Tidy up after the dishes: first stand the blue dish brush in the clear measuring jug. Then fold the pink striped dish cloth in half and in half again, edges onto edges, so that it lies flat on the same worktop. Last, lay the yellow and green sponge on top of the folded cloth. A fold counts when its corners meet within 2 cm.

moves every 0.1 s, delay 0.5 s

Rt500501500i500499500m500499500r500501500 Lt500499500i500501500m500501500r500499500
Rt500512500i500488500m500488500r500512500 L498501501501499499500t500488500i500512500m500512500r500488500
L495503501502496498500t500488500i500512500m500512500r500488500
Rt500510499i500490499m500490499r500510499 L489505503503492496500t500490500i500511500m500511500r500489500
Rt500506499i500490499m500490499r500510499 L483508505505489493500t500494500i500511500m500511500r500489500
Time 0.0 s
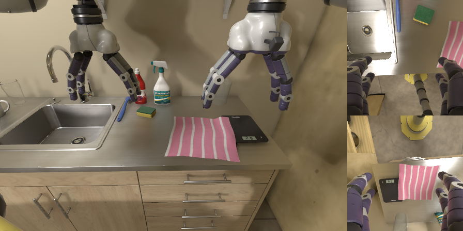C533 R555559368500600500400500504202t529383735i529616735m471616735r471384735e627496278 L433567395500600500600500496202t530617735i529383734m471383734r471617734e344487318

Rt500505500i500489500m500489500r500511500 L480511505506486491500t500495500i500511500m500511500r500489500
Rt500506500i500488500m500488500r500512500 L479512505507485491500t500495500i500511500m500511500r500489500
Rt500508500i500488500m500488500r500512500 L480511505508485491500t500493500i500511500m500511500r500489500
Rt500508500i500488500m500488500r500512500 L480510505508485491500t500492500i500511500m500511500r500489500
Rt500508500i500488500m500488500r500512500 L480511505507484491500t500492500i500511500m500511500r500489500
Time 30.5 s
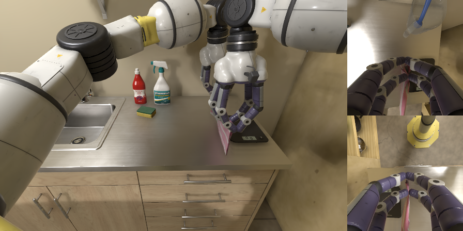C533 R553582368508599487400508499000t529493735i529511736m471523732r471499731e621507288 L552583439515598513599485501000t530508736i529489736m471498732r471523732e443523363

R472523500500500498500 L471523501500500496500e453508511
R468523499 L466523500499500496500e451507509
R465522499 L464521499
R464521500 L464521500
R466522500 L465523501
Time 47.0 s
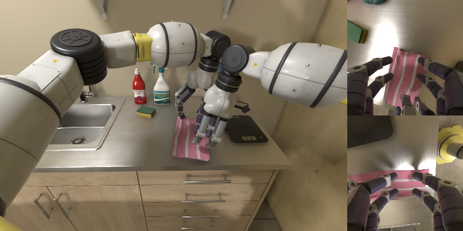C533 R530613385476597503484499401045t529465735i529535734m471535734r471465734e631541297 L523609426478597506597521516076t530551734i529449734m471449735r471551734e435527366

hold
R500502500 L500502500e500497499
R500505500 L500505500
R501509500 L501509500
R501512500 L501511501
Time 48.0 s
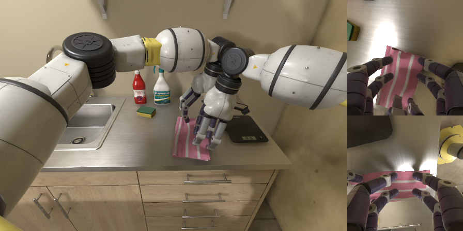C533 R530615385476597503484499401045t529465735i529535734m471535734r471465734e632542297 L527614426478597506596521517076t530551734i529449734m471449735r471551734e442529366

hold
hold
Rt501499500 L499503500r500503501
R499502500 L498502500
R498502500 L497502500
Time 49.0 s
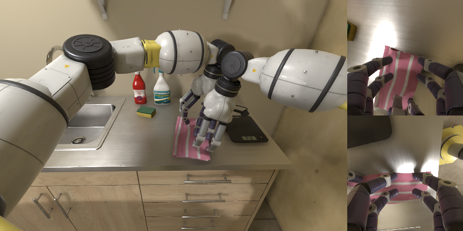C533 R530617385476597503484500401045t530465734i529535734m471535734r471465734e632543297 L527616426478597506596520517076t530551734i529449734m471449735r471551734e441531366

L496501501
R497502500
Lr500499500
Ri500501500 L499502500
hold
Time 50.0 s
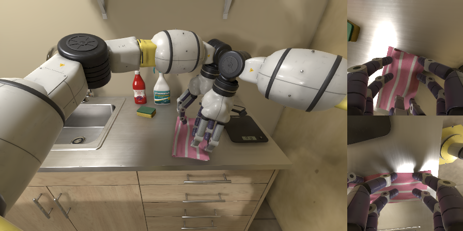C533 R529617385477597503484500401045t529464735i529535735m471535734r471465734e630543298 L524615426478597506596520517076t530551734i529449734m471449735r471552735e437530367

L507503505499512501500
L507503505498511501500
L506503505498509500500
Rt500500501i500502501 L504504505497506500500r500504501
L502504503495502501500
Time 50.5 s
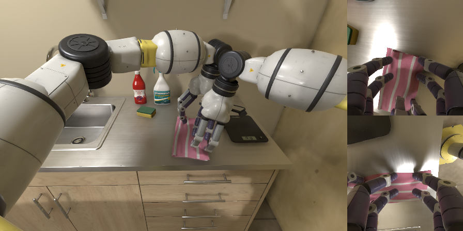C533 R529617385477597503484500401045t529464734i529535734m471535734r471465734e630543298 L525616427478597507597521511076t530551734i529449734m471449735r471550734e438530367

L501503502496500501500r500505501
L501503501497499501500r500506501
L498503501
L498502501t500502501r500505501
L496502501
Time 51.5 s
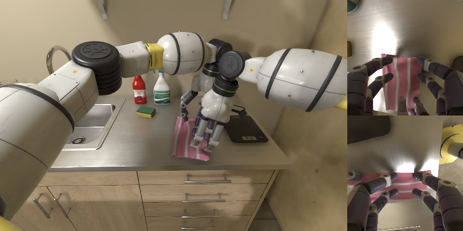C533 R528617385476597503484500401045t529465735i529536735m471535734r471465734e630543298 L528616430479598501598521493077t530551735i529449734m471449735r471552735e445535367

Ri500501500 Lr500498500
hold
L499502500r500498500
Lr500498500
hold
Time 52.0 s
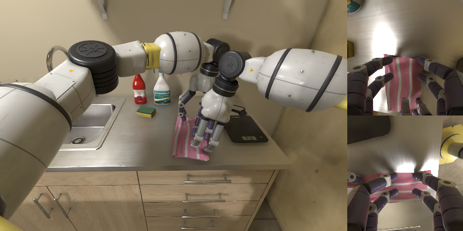C533 R528617385476597503484499401045t529465735i529536735m471535734r471465734e630543298 L525616430479598501598521494078t530552735i529449734m471449735r471554735e442534367

L499501501497500501500t500499499r500498500
L499501502495500501500
Ri500500501 L499502504495504501500
L498502505497508501500r500500499
Ri500499500 L497502505499511501500t500501501
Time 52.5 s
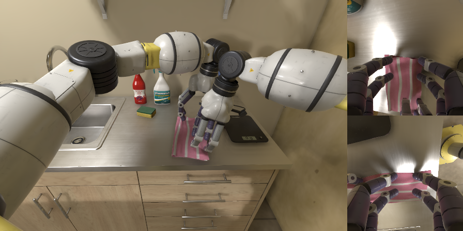C533 R528617385476597503484500401046t529465735i529536735m471535734r471465734e630543298 L525616430479598501598521494078t530552735i529449734m471449735r471552735e442534367

L498502505500512501500r500501500
Rt501500499 L498502505500512501500
L498502505500511501500t500502501
L498502504502509501500t500503501
Ri500501500 L498502502503506500500
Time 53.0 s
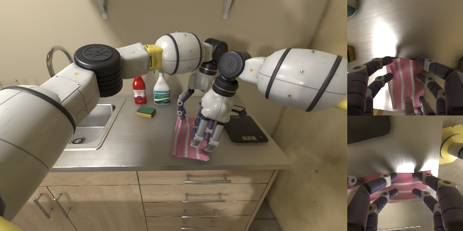C533 R528617385476597503484499401045t529465735i529535735m471535734r471465734e630543298 L524616432479598496597520484076t530550734i529449734m471449735r471550734e446537367

Rt499500500 L498503500504503499500t500504501
L499503500504501499500
Rt499500501 L499502500
hold
hold
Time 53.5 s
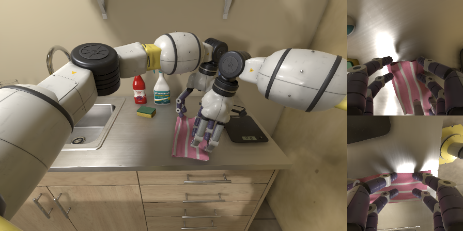C533 R528617385476597503484499401045t530465734i529535734m471535734r471465734e630543298 L523616434479598502592521466075t530550734i529449734m471449735r471552735e444536367

hold
Lt500505500i500497500m500497500r500503500
L498503501499500499500
Rt500499500 L496504502498501497500t500508500i500495500m500495500r500506500
L494505503498501494500t500507500r500506500
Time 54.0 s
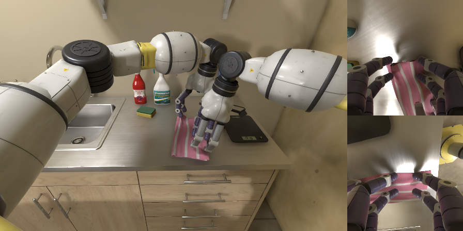C533 R528617385476597503484499401045t529465734i529535734m471535734r471465734e630543298 L523616434480598507592521466077t530552735i529449734m471449735r471551734e438534368

Ri500500501 L493505503497500492500t500506500r500506500
L494505502496500492500
Rt501499501 L496505502496500492500t500498500i500502500m500502500r500500501
L498503501497500493500t500496500r500497501
L499503500498499494500t500495500
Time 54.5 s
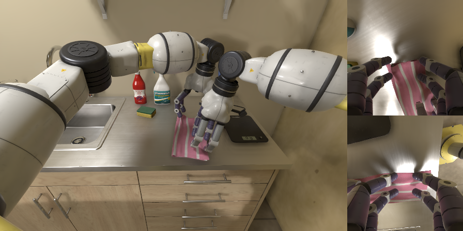C533 R528617385476597503484500401045t529465734i529535734m471535734r471465734e631543298 L522616435484599505592517465086t530557734i529445734m471445735r471555734e436535369

Rt500499500i500501500 L500502500i500506499m500506499r500494499
Lt500489498i500518497m500518497r500482497
Lt500483497i500526495m500526495r500474495
Lt500487498i500516497m500517497r500484497
Lt500493500i500507500m500507500r500493500
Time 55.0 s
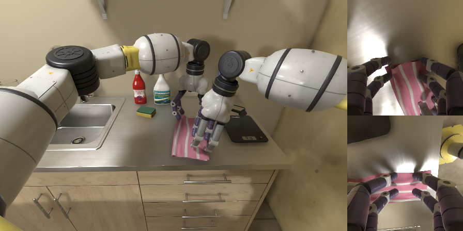C533 R528617385476597503484499401045t530465735i529535735m471535734r471465734e630543298 L521618435498600500593502464087t530558735i529445734m471445735r471556735e424538371

Lt500509502i500482504m500482504r500517504
Lt500515503i500477504m500477504r500521504
Rt499499500
Lt500505500r500508500
Lr500504500
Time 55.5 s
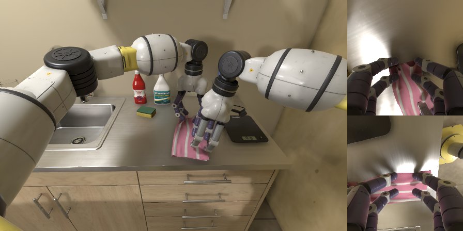C533 R528617385476597503484499401045t530465734i529535735m471535734r471465734e630543298 L521619435500600499594500465046t530540732i529468730m471469730r471533731e422539372

Lr500503500
Lr500501500
Lr500501500
hold
Rt501499500i500502500 L500501500
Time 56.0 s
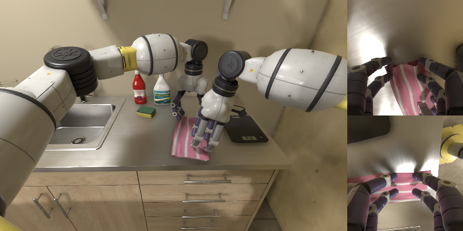C533 R528617385476597503484499401045t529465734i529535735m471535734r471465734e630543298 L521618435500600499594500465083t530554735i529446735m471447735r471553735e422539371

R500500500500500500500 L500500500
Rt501500501
Ri500500501 Lm500499500
Ri500499500
hold
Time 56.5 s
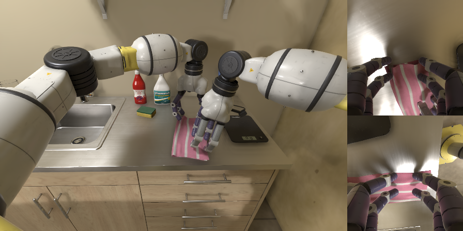C533 R528617385476597503484499401045t529464734i529535735m471535734r471465734e630543298 L521618435500600499594500465083t530554734i529446735m471446735r471555735e422539371

hold
Rt499500499
L500502500
L500503500
L500504500r500500501
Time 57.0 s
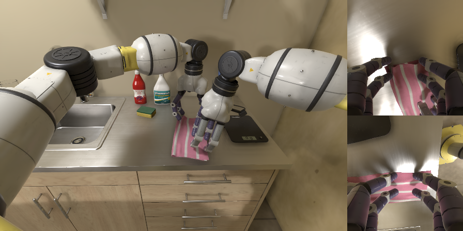C533 R528617385476597503484499401046t530464735i529536735m471535734r471465734e630543298 L521618435500600499594500465083t530554734i529446735m471446735r471555734e422539371

Lt500503500i500497500m500497500r500502500
L499504501m500496500r500503500
L498504501m500496500r500504500
L497503501t500503500i500496500m500493500r500507500
L497503501t500502500
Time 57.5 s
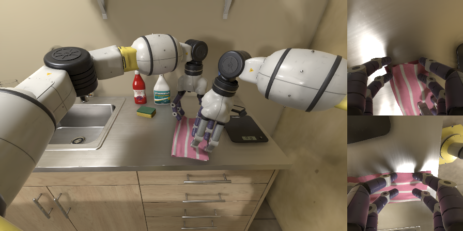C533 R528617385476597503484499401046t529464734i529535734m471535734r471465734e630543298 L521619435500600499594500465083t530554734i529446735m471446735r471554734e422539372

L497503502t500505500i500493500m500490500r500510501
L497503502t500502500m500492501r500508501
L496503502t500505500i500491500m500488501r500512501
L496504501t500503500i500497500
L497504501t500505500i500497500m500487500r500513500
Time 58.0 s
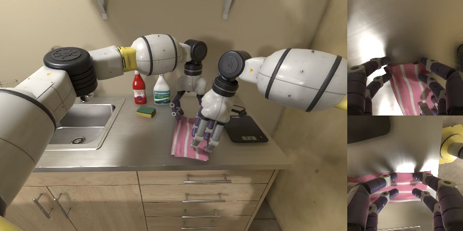C533 R528617385476597503484499401046t529464734i529535734m471535734r471465734e630543298 L520619435500600499594500465090t530558734i529442734m471442734r471557734e422539372

L497503501
L497503501t500505500i500496500m500489500r500513500
L497503502i500495500m500499500
L498503501i500495500m500505500r500506501
Lm500501500r500505500
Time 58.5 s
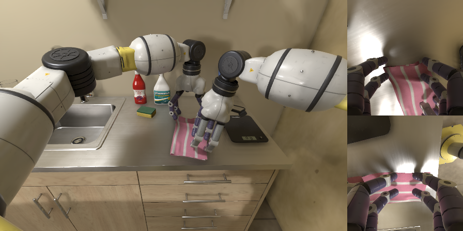C533 R528617385476597503484499401046t529464734i529535734m471535734r471465734e630543298 L519619436500600499594500465104t530564734i529434734m471433735r471565734e421539372

Lt500496500i500505500m500502500r500495500
Lt500493500i500511500m500506500r500489500
Lt500490500i500516499m500512500r500483500
Lt500504500i500496500m500502500r500494500
Li500489501r500499501
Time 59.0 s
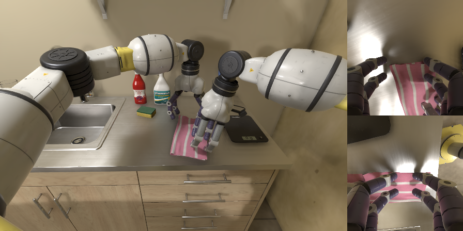C533 R528617385476597503484499401046t529464734i529535734m471535734r471465734e630543298 L517619436500600499594500465113t530569734i529431734m471427734r471577734e419539372

Li500489501m500495500
Li500494500r500502501
Li500496500m500499500
R500499500 L501501501499500504500r500502501
R500498500 L502497501497500508500t500498500i500501500m500502500r500500501
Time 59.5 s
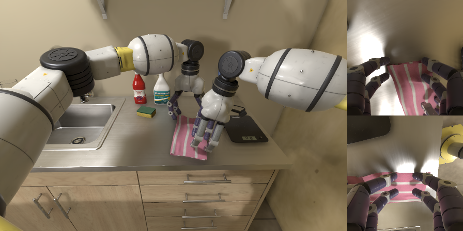C533 R528617385476597503484499401046t529464734i529535734m471535734r471465734e630543298 L518619436500600499594500465102t530565734i529437734m471434734r471567734e419539372

R501496501 L505494499496497510500t500497500i500505500m500504500r500495500
R501493501 L506494495497492510500t500491500i500514500m500513500r500486499
R500493500 L506496492499489508500t500483498i500525497m500524497r500474496
R500495499 L505498491501487505500t500477497i500532495m500532495r500468494
L505499492501487503500t500503501i500495501m500495501r500507501
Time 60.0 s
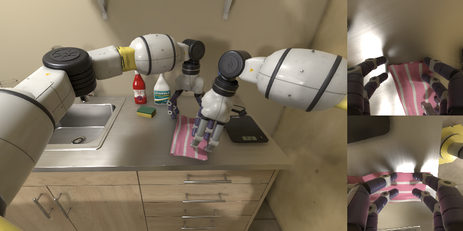C533 R528617385476597503484499401046t529464734i529535734m471535734r471465734e631543298 L518618436497600497594501465115t530569734i529429735m471430734r471569735e421539372

R500499500 L505500493501488501500t500505502i500491503m500491503r500512503
L505500494500490500500t500510502i500485503m500485503r500517503
L504500496500493500500i500495500m500495500
L503501497500496500500
hold
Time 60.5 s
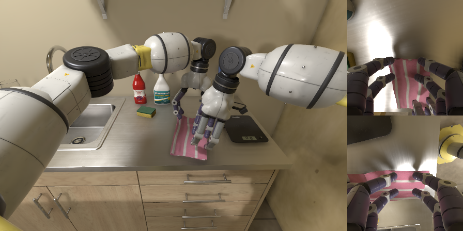C533 R528614385476597503484499401046t529464734i529535734m471535734r471465734e630542298 L520616433486599492598512482063t530547732i529459731m471459731r471539731e436538369

L500501500499500500500
hold
hold
Lt500501500
L499502500498500497500
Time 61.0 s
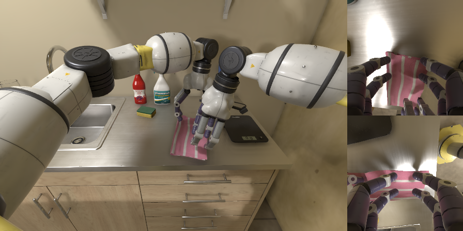C533 R528614385476597503484499401046t529464734i529535734m471535734r471465734e630542298 L522616431487599491599513496091t530558735i529442734m471442734r471558735e437538369

L498503501497500495500
L496503502496499494500
L497503501496499494500
L497503501497500495500
L498502500499500497500
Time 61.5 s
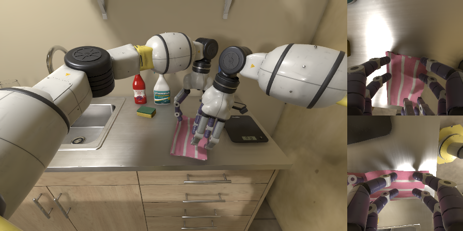C533 R528614385476597503484499401046t529464734i529535734m471535734r471465734e630542298 L522616431488599490599512496091t530558735i529442734m471442734r471558735e438538369

hold
hold
hold
hold
L499502501500500499500t500499500
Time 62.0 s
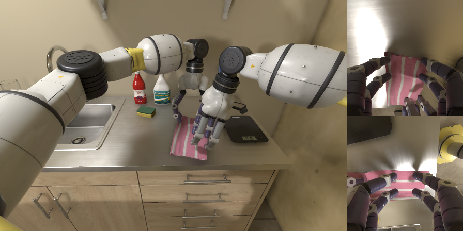C533 R528614385476597503484499401046t529464734i529535734m471535734r471465734e630542297 L521618431498599485600501496092t529560735i529442734m471442734r471558735e431541371

L499503500
L499503500499500499500i500499501
Lt500502500i500496501m500498500r500503500
hold
L499503500t500502500i500495501m500498500
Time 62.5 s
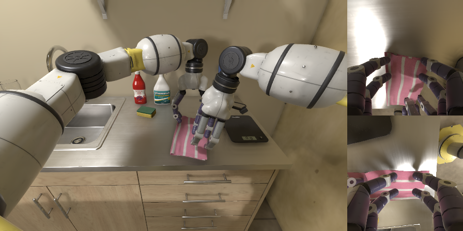C533 R528614385476597503484499401046t529464734i529535734m471535734r471465734e630542298 L521618431498599485600501496092t529559735i529442734m471442734r471558735e429541371

L497502500500500499500t500503500i500493501m500497500r500503500
L496503500t500502500i500492501r500502500
Lt500504500i500490501m500496500r500504500
L498502500t500502500i500491501r500502500
L497503500t500504500i500489501m500496500r500504500
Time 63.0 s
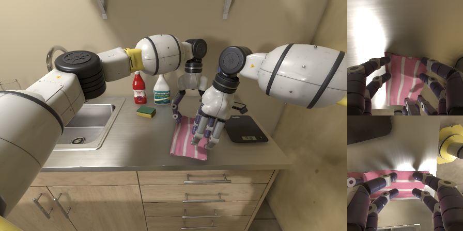C533 R528614385476597503484499401046t529464734i529535734m471535734r471465734e630542298 L521618431499599485600501496093t529560735i529442734m471440734r471561734e429541371

L496503500t500502500
L497502500t500504500i500490500m500496500r500504500
L497503501i500492500
hold
Li500497500
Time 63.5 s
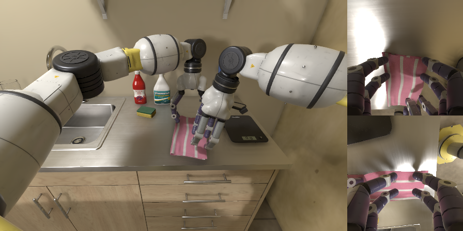C533 R528614385476597503484499401046t529464734i529535734m471535734r471465734e630542298 L520618431499599485600501496105t529564735i529434735m471436734r471564734e427541372

Li500498500
Li500500501
Rt500497500i500503500m500503500r500496500 L499502500
Rt500485500i500515500m500515500r500484500 L498500500i500501501
Rt500474500i500526500m500526500r500473500 L496497500t500501500m500498500r500502500
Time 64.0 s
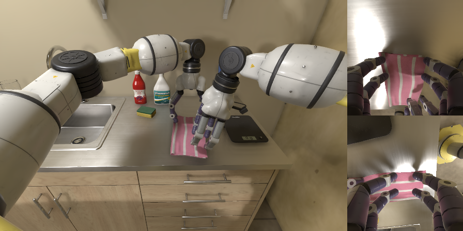C533 R528614385476597503484499401046t529464734i529535734m471535734r471465734e630542298 L519618431499599485600501496117t529568735i529426734m471432734r471568734e426541372

Rt500471500i500530500m500530500r500470500 L492490499499498499500i500501500
Rr500480500 L487483498499495499500t500501500
L483482495498491498500i500502499
Ri500503500 L482487493497486497500
L482492492496483497500
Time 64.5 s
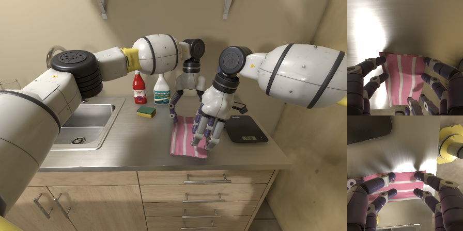C533 R528614385476597503484499401065t529454734i529545735m471544734r471455735e630542298 L518617431499599485600501496116t529569735i529428735m471432734r471568734e426541372

L483494492496481497500i500501500
L484494491496482497500
L484494491496482497500
R500500501 L485494491496482497500
R501500503500499499500 L487495491495482497500
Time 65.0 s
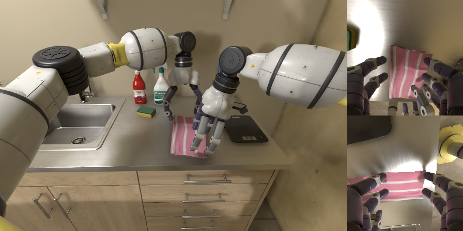C533 R528614385476597503484499401114t529430734i529570735m471570734r471431735e630542297 L511610428504599483599498513114t529570735i529430734m471430734r471570734e415538372

R503500507500499497500 L489496491495483497500e472498495
R505500511499499496500 L491498492496483497500
R506499513499498495500 L493498491496483497500
R508499515500498493500 L495499491496482497500
R508500516500497493500 L498500491496482497500
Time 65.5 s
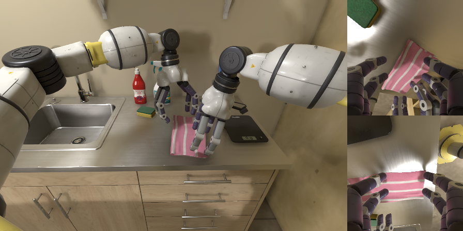C533 R529614385476597503484499401114t529430734i529570735m471570734r471431735e630542297 L503607423516597482588494546114t529570735i529430734m471430734r471570734e396538370

R508500516500497493500 L500501491496483497500
R508501516500498493500 L503502491497483497500
R508500516500498493500 L505503491497483497500
R508499516501498493500 L507503490497483497500
R508499516501498493500 L508504491497483497500
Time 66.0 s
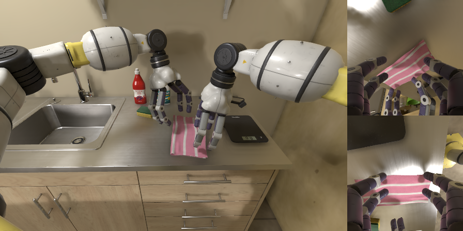C533 R532614391484599501488499401114t529430734i529570735m471570734r471431735e623540300 L500606419527595484567494574114t529570735i529430734m471430734r471570734e381537367

R508500516501498492500 L509505490497483497500
R508500517501498492500 L509505491497483497500e489497495
R507500516501498493500 L509504491497483497500e490496495
R507500514501498494500 L508503492497485497500e491498496
R505500510501498495500 L506504493498489497500e493499497
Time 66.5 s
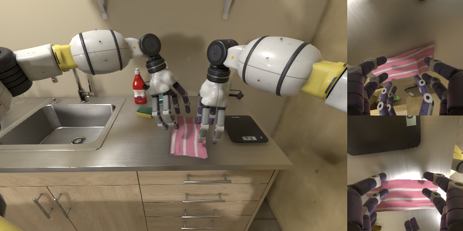C533 R537614400495600499493499400114t529430734i529570735m471570734r471431735e610539304 L503607414535593490538496592114t529570735i529430734m471430734r471570734e372537364

R503500507501499496500 L504502496499493498500
L502500498499497499500
R501500502
hold
hold
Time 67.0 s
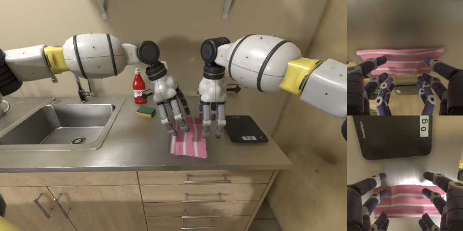C533 R542613408505600498497498400114t529430734i529570735m471570734r471431735e596539307 L508610410542591497507500600114t529570735i529430734m471430734r471570734e366536362

R500502500
R500505500
R500510500
R501512500
R501510499
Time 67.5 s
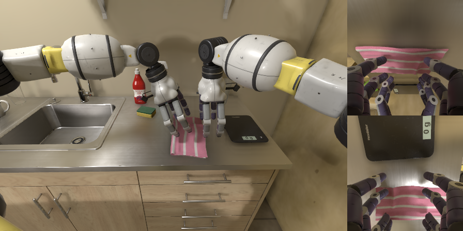C533 R542613409508600499497499400114t529430734i529570735m471570734r471431735e592539307 L509610409543590498503501600114t529570735i529430734m471430734r471570734e365535361

R500506499
hold
R500502500500500500500
hold
hold
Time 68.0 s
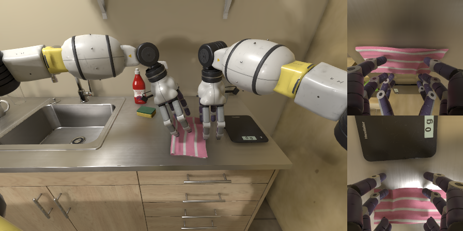C533 R543618409508600499497499400114t529430734i529570735m471570734r471431735e593540307 L509610409543590498503501600114t529570735i529430734m471430734r471570734e365535361

R499503500
Rt501499500i500501500m500501501r500498500
R498503501m500502501
R496503501t500497500i500503500m500504501r500496500
R494503501t500498500
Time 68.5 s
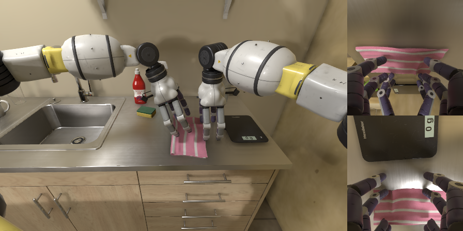C533 R543618409508600500497500400114t529430734i529570735m471570734r471430734e595541307 L509610409543590498503501600114t529570735i529430734m471430734r471570734e365536362

R494503500500501499500m500503500r500496500
R494503500
R494503500m500502500r500498501
R494503500
R494503500m500501500
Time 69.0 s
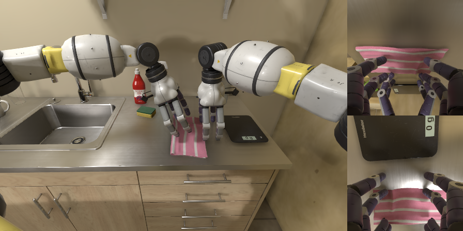C533 R542618410508600499497500400118t530428734i529571735m471572735r471428734e594541308 L509610409543590498503501600114t529570735i529430734m471430734r471570734e365536362

R495503500
Rr500500501
Rm500500501
Rm500499500
Rr500501500
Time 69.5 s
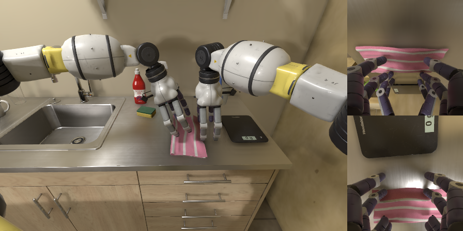C533 R540618410508600500496500400119t530428734i529572735m471574735r471426735e591541308 L508610409543590498503501600114t529570735i529430734m471430734r471570734e365536362

R498502500
R497500499
R495499499r500501499
R494498500
R495498500
